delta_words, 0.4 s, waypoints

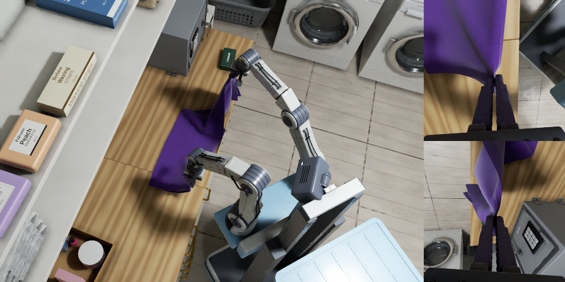R 232 1681 1253, -17 93 33, -94 -25 22, 5. L 62 1869 789, -6 100 -5, 96 4 -27, 4. Camera 2822, 7 88 47, 100 -8 0

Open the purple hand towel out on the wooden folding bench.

R right 16 up 23 near 7 tipaway 3 tipright 3 close 1 L left 28 up 91 near 73 tipaway 2 tipright 3 close 4
